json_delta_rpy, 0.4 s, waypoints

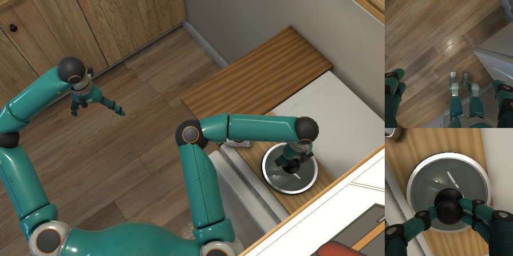R 416 -433 938, 0 -1 -100, 45 -89 1, 29, tips 0 -24 145, 12 22 146, -12 23 146. L 495 184 1064, 0 0 -100, 0 -100 0, 126, tips 0 75 145, 12 -74 147, -12 -74 147. Base. Camera -41 -253 2141, 42 11 -90, 10 -99 -8

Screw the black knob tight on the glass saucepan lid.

{"right": {"position": {"x": -0.6, "y": -0.1, "z": -2.6}, "rotation": {"roll": 0.2, "pitch": -0.1, "yaw": -54.4}, "grip": 0.12, "thumb": {"thumb_x": 0.0, "thumb_y": 24.6, "thumb_z": -10.6}, "index": {"index_x": 0.0, "index_y": -20.0, "index_z": -6.9}, "middle": {"middle_x": 0.0, "middle_y": -21.8, "middle_z": -7.9}}, "left": {"position": {"x": 0.1, "y": 0.0, "z": -0.1}}, "base": {"forward": 0.0, "left": -0.1, "turn_left": 0.0}}
